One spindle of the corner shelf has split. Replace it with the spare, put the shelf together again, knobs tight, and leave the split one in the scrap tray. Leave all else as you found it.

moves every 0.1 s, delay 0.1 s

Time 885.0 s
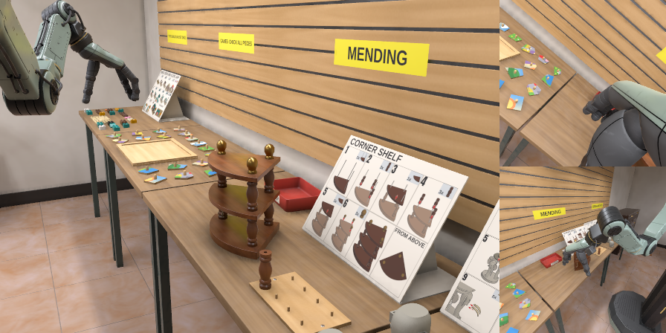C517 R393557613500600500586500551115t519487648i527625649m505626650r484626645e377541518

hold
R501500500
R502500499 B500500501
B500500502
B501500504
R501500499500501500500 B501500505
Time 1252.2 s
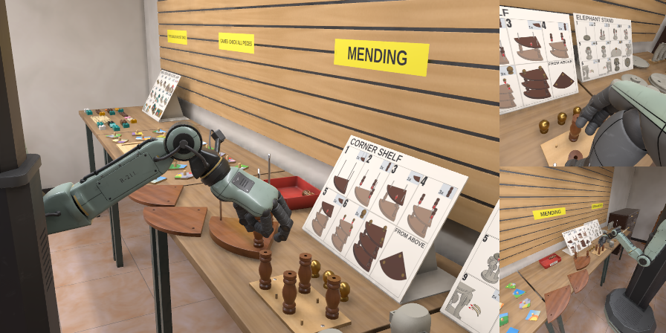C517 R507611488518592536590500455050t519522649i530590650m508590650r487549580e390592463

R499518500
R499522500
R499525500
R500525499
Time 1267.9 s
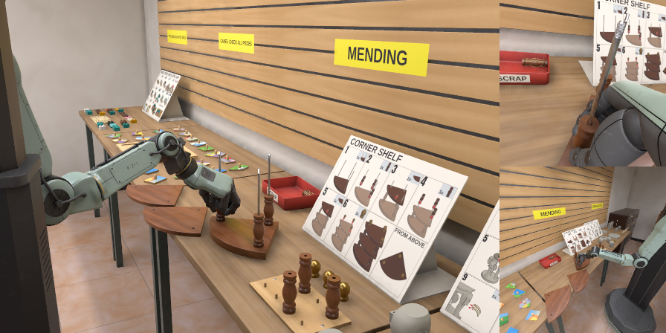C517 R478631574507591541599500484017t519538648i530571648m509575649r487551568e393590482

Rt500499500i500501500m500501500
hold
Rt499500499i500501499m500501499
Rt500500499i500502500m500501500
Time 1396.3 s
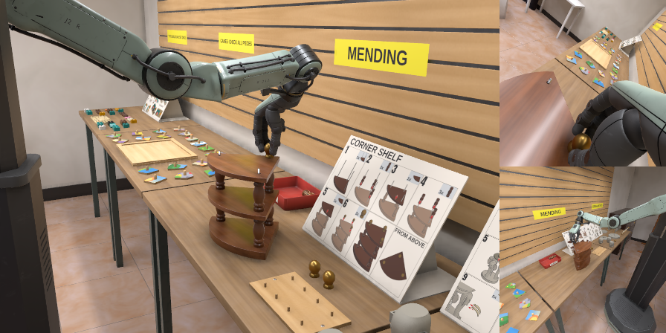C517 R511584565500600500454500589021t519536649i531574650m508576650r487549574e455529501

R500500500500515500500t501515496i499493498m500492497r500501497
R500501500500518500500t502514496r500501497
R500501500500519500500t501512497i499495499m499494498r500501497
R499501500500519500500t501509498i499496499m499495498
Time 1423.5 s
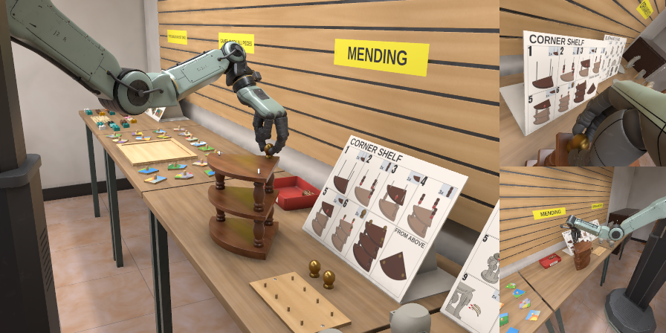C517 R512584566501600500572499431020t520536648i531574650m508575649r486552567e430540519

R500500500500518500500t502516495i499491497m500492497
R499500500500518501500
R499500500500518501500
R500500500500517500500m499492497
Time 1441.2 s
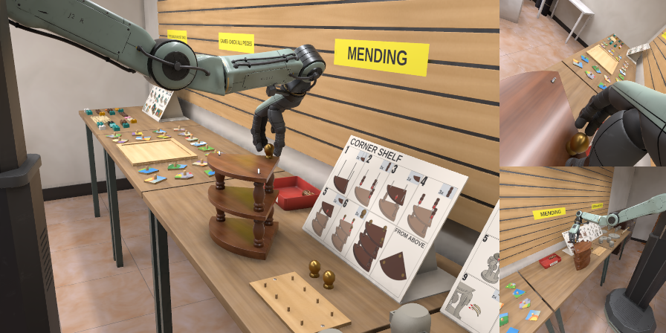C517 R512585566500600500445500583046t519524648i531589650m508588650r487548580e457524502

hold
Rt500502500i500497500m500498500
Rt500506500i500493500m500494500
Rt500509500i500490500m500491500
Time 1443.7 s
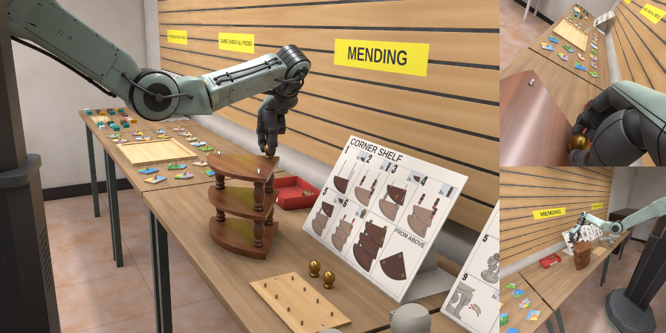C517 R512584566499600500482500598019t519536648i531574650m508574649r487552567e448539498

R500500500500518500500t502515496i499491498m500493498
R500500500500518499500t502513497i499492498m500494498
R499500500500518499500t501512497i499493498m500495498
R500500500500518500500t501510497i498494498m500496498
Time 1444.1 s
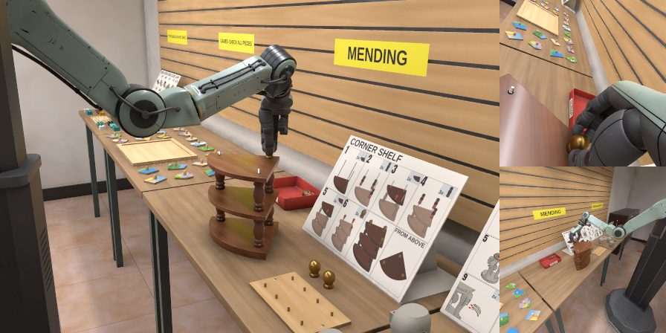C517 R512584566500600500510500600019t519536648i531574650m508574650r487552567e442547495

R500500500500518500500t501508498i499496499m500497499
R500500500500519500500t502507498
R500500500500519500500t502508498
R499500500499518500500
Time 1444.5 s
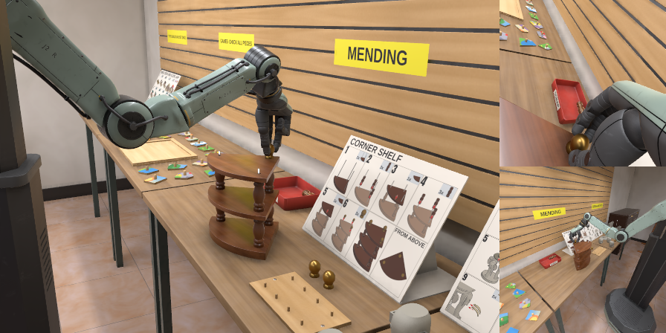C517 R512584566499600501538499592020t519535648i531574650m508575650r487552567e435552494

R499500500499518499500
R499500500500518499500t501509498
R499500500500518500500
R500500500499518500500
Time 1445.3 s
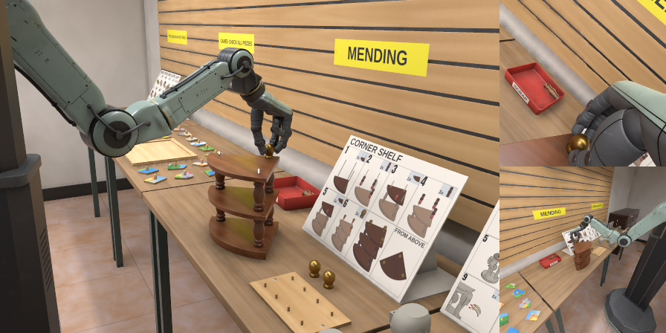C517 R512584566500600501582500557020t519535649i531574650m508575650r487552567e426558496

R499500501499518500500t501505499i499497499m500498500
R499500501500519499500t501504499m500499500r500499501
R499501501500519499500t501503499i499498499r500499503
R499501501499518500500t502502499r500498504
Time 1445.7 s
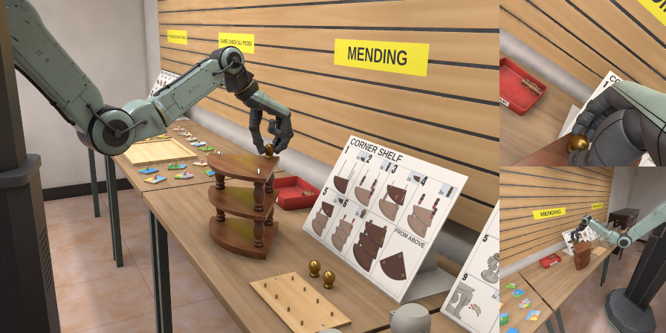C517 R512584566500600501595499531021t518535649i531574650m508575650r487551568e423558499

R500501501499518500500m500499499r500499504
R500500501500518500500t502504499i499497499m500498499r500499503
R499500501500518500500t502509498i499496499m500497499r500500501
R499500500499517500500t502514497i499494499m500494498r500500499
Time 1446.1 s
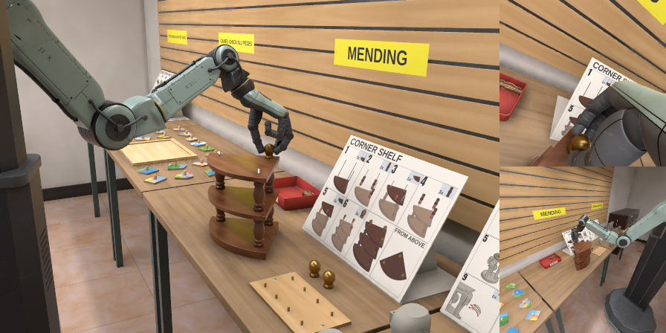C517 R512584566501600501600499503022t519535648i531574650m508576650r487550573e423556503

R499500500499513500500t502517496i499492498m500491497r500501497
R500500500500508501500
R500500500500504501500t501513496m500492497r500501497
Rt501510498i499494499m500494498r500501497
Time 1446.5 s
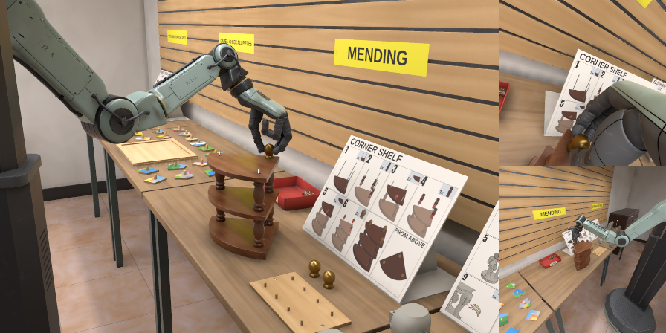C517 R512584566500600501599500486019t519536648i531574650m508575650r487551570e424553507

Rt501507498i499496498m499495498
Rt501505499i499497499m499496499
Rt501504499i499498499m500497499r500499501
R499500500t501505499r500499503
R499500500500503500500i499497499r500499502
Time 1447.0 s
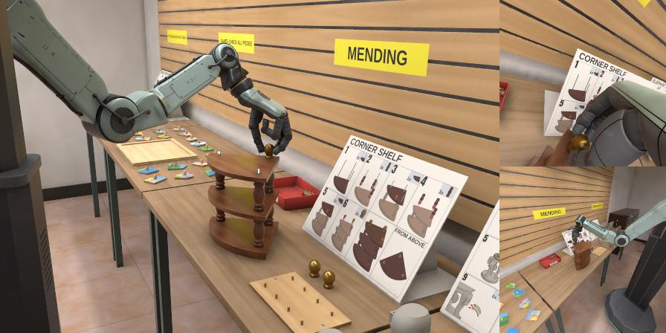C517 R512584566500600500599500485021t519535649i531574650m508576650r487551568e424553507

R499500500500507500500t501506498m500496498
R500500500500512500500i500496499
R500500500500515500500t501508498m499495498r500501499
R500500500499517500500t501511498i499494499m499493498
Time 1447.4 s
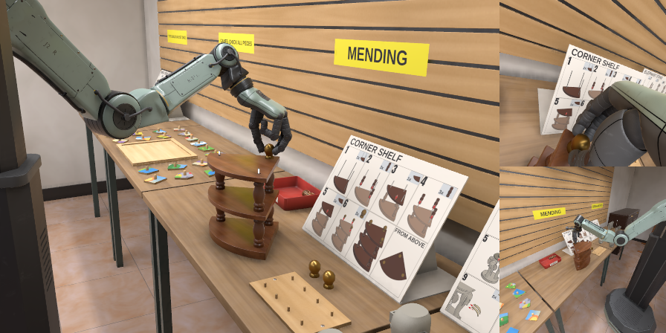C517 R512585566500600501596500472021t519535648i531574650m508576650r487551570e424551509

R500500500499518500500t502516496i498492498m499491497
R500499500500518500500r500500499
R500499500500517500500t501512497i499494498m500493498
R500500500500514500500t501507498i499496498m500495498r500500499
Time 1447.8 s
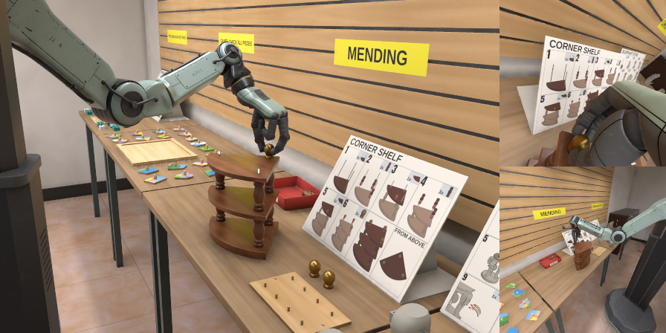C517 R512584566500600500585500447019t519536648i531573650m508575650r487551568e427546515

R499499500500511500500t500505499i500497499m500496499
R499499500500506500500t501504499i500498500m500497499r500500501
Rt501506499m500496499r500499502
Ri499497499
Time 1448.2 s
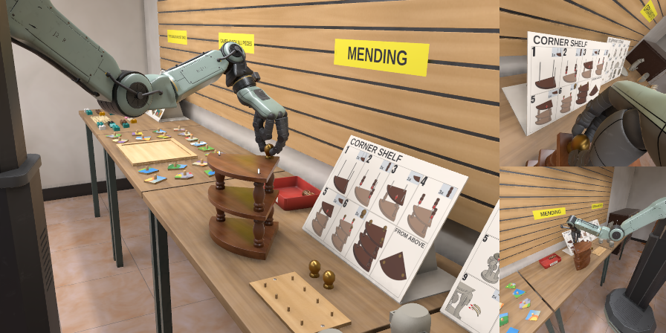C517 R512584566501600500577500436021t519535648i531574650m508576650r487551569e429541519

Rt500505499
Rt500503499i499498499m500497498r500500501
R500500500500503500500r500500502
R500500500500508500500t500504499
R499500500500512500500t501507499i500497500m500496499r500499502
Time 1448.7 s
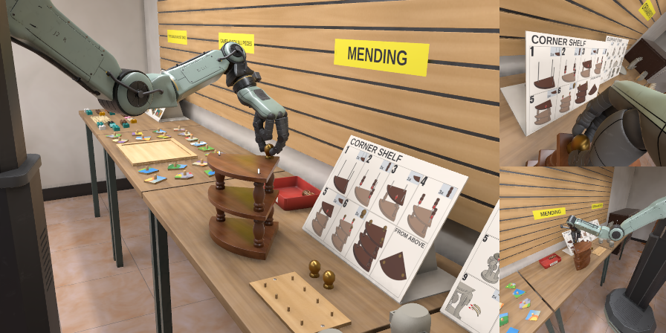C517 R512585566501600500575500433021t519535648i531574650m508576650r487550571e430541519

R500500500500515500500t501511498i499495499m500494498r500499500
R500500500500517501500t502514496i499493498m500492497r500500498
R500500500500518501500t501511497i499494498m500493498r500501497
R500500500500518500500t501508498i499496498m500494498r500501497
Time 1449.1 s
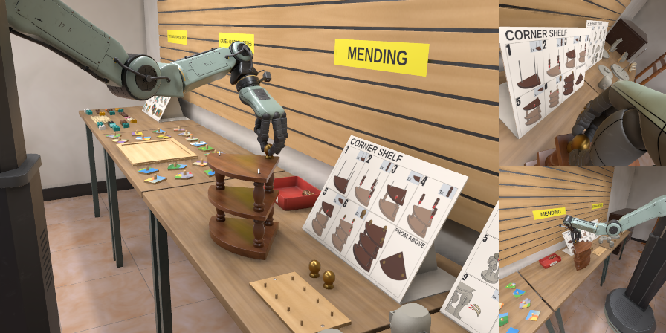C517 R512585566500600500557500418020t519536648i531573650m508576650r487550570e434533524

R500500501500517500500t501506499i499497499m500495499r500501498
R500500501500514500500t501506499
R500500500500511500500m500495498
R500500500500506500500
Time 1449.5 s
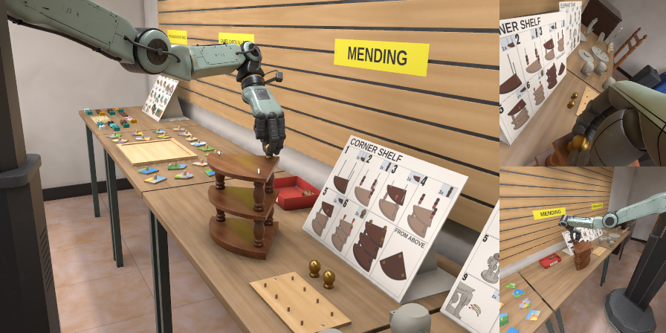C517 R512585566501600500535500406021t519535649i531574650m508576650r487551568e439519529

Rt501505499i500497499m500496498r500500501
hold
Rt502504499i500498500r500499502
Rt501504499m500496499
Rt500502500i500499500m500498500r500500501
Rt499500500i500500499m500501500r500501499
Rt500499500i500501500
Ri500501500
Rt500499500i500501500m500501500
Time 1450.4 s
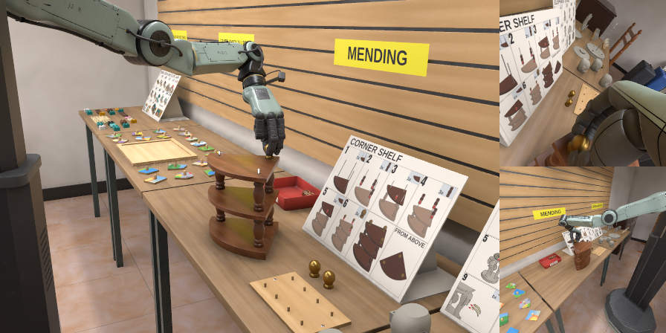C517 R512585566501600500532500405023t518534649i532575650m509577650r487551569e441515531

Rt500498500i500502500m500502500
Rt500494500i500507500m500506500r500499502
Rt501491500i499511500m500509500r500498505
Rt501492500i499511500m500509500r500498508
Rm500505500
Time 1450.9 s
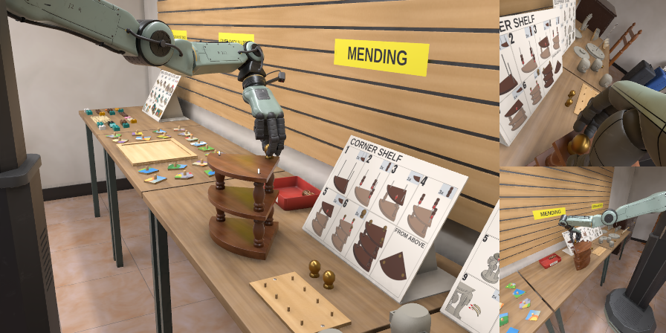C517 R512585566501600500532500405039t519527649i531584650m509585650r487550572e441515531

Rr500499505
hold
Rr500500502
Rr500500501
R499500499
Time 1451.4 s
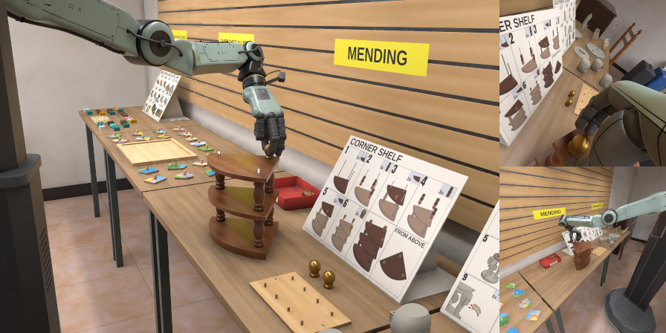C517 R512585566501600500532500405046t519524649i531588650m509588650r487548579e441515531

R499500498
R500500499500496500500
R501500500500490500500
R500501500500485500500
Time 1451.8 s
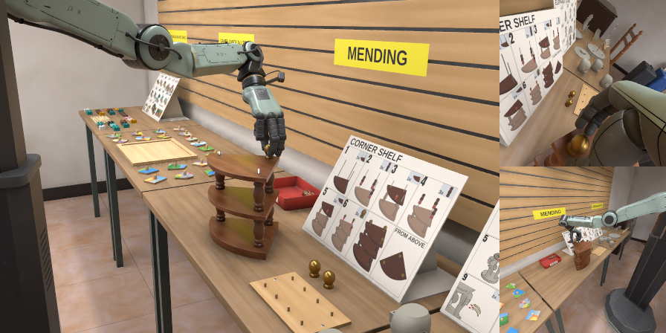C517 R512584566501600500535500406046t519524649i531588650m509588650r487548579e440518530

R499500500500481500500
R499500499500479500500
R500500499500478500500
R500501500500474500500
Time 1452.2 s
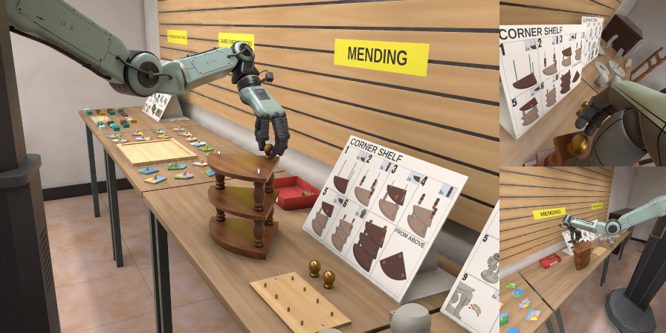C517 R512584566500600500559500419046t519524649i531588650m509588650r487548579e434533524

R500501500500469500500
R499500500500467500500
R499500500501465499500
R500500500501464499500
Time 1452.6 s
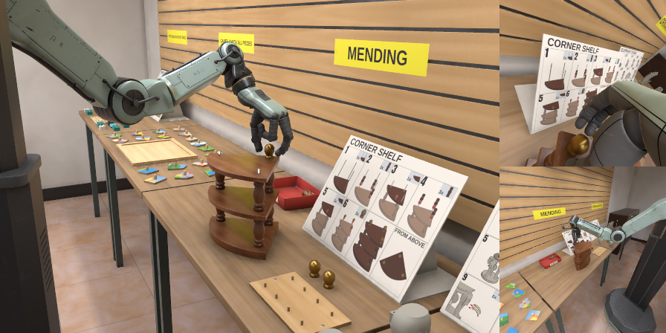C517 R512585566500600499589500454046t519524649i531589650m509588650r487548579e427546514

R500500499500464500500
R500500499500464500500
R500501500501463500500
R500501500501464501500
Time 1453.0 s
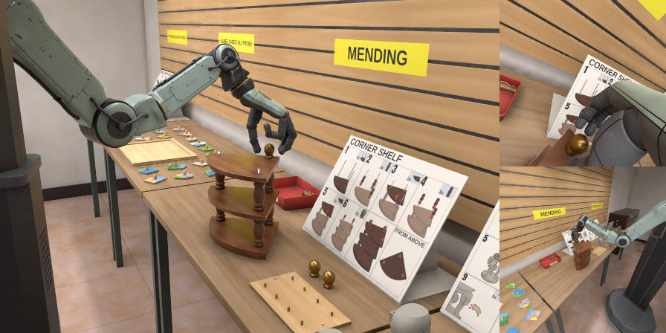C517 R512584566500600499600500508046t519524649i531589650m509588650r487548579e423556503

R500500500501465501500
R500500500501465501500
R500501500501465501500
R501500500501466501500
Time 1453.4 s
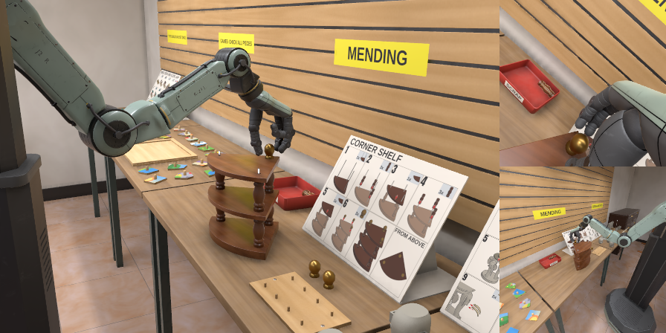C517 R512584566500600499580500560046t519524649i531589650m509588650r487548579e426557496

R501500500501466501500
R501501500501465501500
R501500500500464501500
R500499500500464501500
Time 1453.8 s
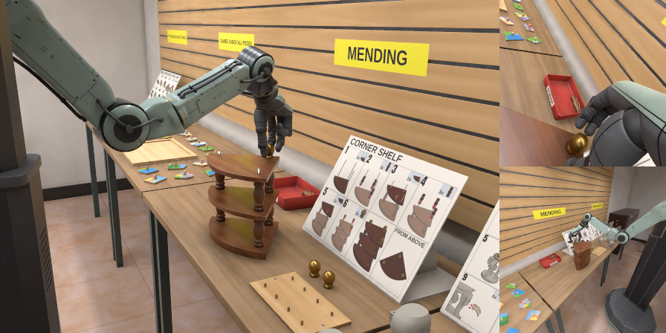C517 R512585566501600500538500592046t519524649i531589650m509588650r487548579e434553494

R499499500501464501500
R499500500500466502500
R500499500500469502500
R500499500500472501500
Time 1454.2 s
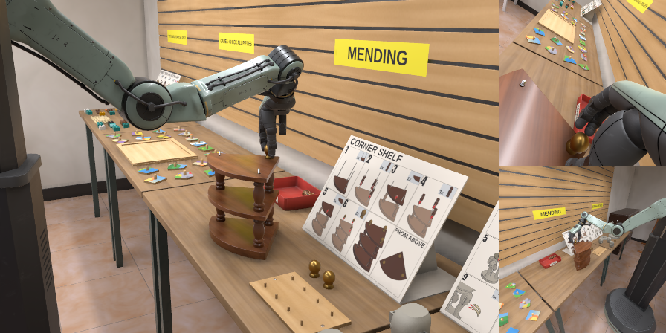C517 R512585566501600500484500599046t519524649i531589650m509588650r487548579e447541497

R500499500500476501500
R499499500500480501500
R499499499500487500500
hold
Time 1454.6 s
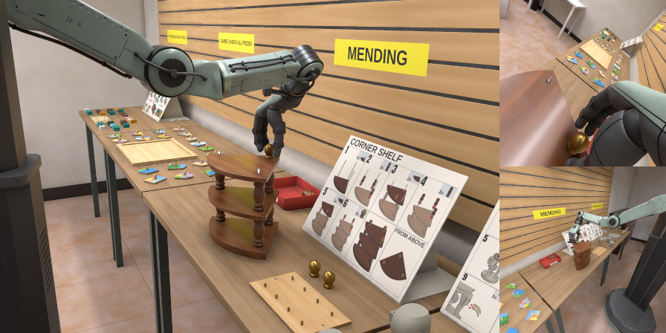C517 R512585566499600500448500586046t519524649i531589650m509588650r487548579e457526502

hold
hold
Rt500501500i500498500m500498500
Rt500505500i500494500m500495500
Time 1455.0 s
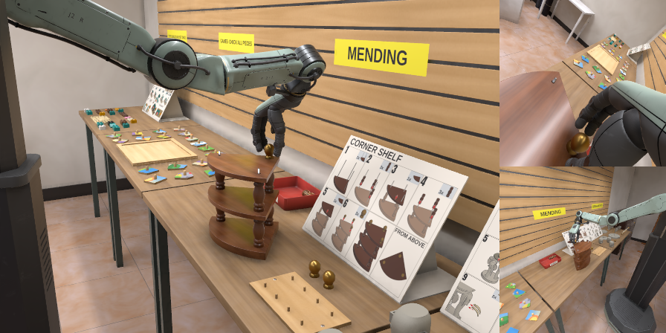C517 R512585566500600500445500584046t519524649i531589650m509588650r487548579e458524503

Rt500508500i500491500m500492500
Rt500510500i500490500m500490500
Rt500510500m500494500
Rt500504500i500494500m500494500
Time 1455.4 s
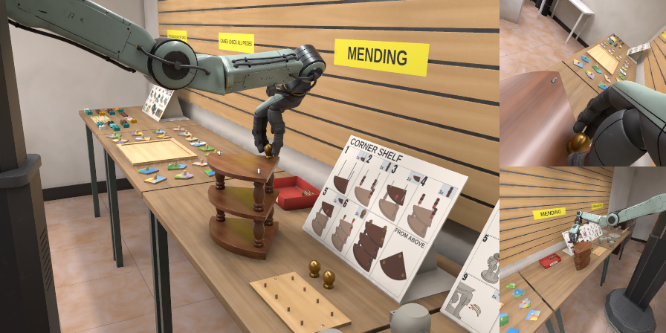C517 R512585566500600500445500584027t519533649i531578650m509579650r487548579e457524503

Rt500504500
Rt501508498i499494498m499495498
R500500500t502521493i498489496m499490495r500500497
Rt503527490i498486495m499487494r500500496
Rt502521493i499489497m500490496
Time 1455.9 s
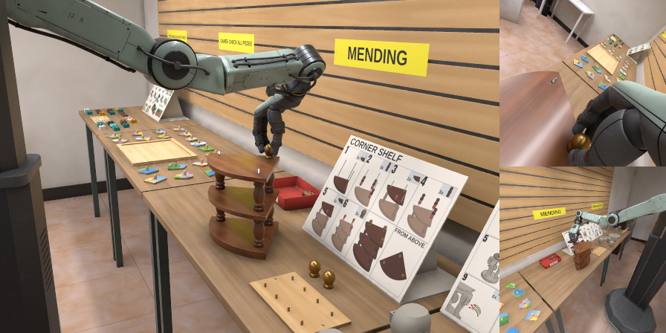C517 R512585566500600500445500584020t519536649i531575650m508575650r487548579e457524503

Rt502522493i498488496m500489496r500500497
Rt502520493m499490496r500500497
Rt502518495i498489497m499491497r500500497
R500499500500502500500t501517495i499490497r500501497
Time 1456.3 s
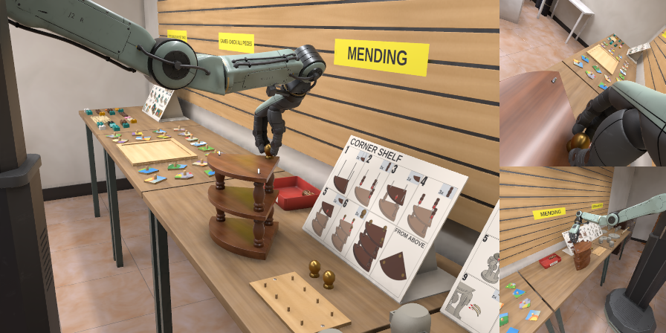C517 R512585566500600500445500584019t520537648i531575650m508575650r487549574e458524503

R500499501500506500500t501516495m500492497r500501497
R500499501500511500500t501515496i498492498m500493498r500501497
R500499500500516500500t501513497m500494498r500501497
R500499500500518500500t501512497i498493498m500495498
